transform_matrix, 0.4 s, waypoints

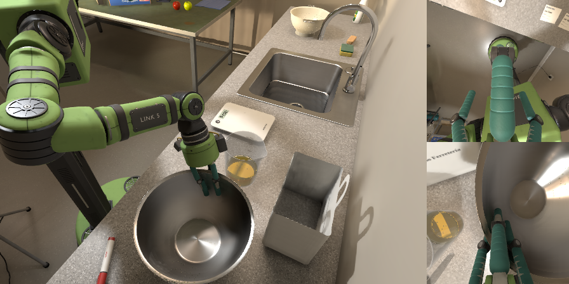R 389 -529 125, 14 -39 -91, -53 -80 27, 24. L 346 -57 450, 0 0 -100, 0 -100 0, 102. Camera 274 -881 673, 22 67 -71, 95 -31 0
right matrix: 0.834 -0.533 0.143 0.389 -0.446 -0.803 -0.395 -0.529 0.325 0.266 -0.908 0.125; gripper: 0.024
left matrix: 1.000 0.002 0.000 0.346 0.002 -1.000 -0.001 -0.057 0.000 0.001 -1.000 0.450; gripper: 0.102

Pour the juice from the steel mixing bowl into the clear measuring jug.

right matrix: 0.838 -0.530 0.130 0.384 -0.440 -0.797 -0.414 -0.533 0.323 0.290 -0.901 0.082; gripper: 0.000
left matrix: 1.000 0.002 0.000 0.345 0.002 -1.000 -0.001 -0.056 0.000 0.001 -1.000 0.450
